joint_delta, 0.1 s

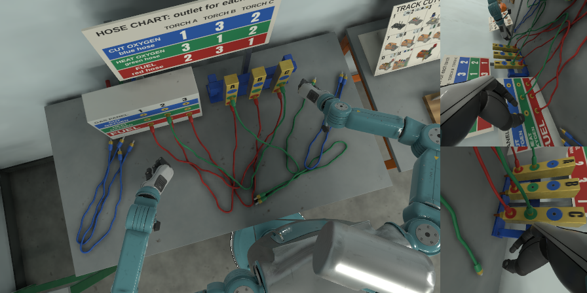R joints 79 43 -92 98 20 -51 21, 618 -212 105, 53 -44 -73, 66 75 3, 9, tips 15 30 125, 15 65 126, 7 44 74. L joints 98 98 -87 126 86 -43 -45, 448 402 255, 57 30 -77, -47 88 0, 10, tips 15 -29 124, 15 -64 126, 7 -43 74. Torso joints 350. Base. Camera 268 243 1274, 18 -5 -98, -27 -96 0

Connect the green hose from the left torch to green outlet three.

R449503504470428531532501t500499500i500500500m500500500 L500500500500500499500501t500500500i500500500m500500500
